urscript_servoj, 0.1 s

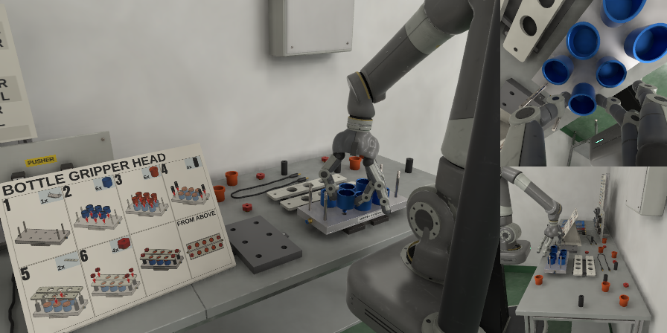R joints 10 -11 -6 138 -9 67 102, 351 -40 100, 0 16 -99, -78 -62 -10, 39, tips 0 -33 175, 30 94 177, 0 29 178, -30 99 175. Torso joints 680. Base. Camera -268 625 524, 80 -48 -36, -53 -85 -4
servoj([0.1721, -0.2005, -0.0973, 2.4002, -0.1607, 1.1623, 1.7886])
rq_move(190)
set_thumb([0.000, -0.033, 0.175])
set_index([0.030, 0.094, 0.177])
set_middle([0.000, 0.029, 0.178])
set_ring([-0.030, 0.099, 0.175])
set_torso([0.680])
set_base([0.000, 0.000, 0.0000])

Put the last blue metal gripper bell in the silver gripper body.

servoj([0.1713, -0.1954, -0.0928, 2.3986, -0.1647, 1.1597, 1.7974])
rq_move(215)
set_thumb([0.000, -0.005, 0.165])
set_index([0.030, 0.095, 0.176])
set_middle([0.000, -0.014, 0.157])
set_base([0.000, 0.000, -0.0001])
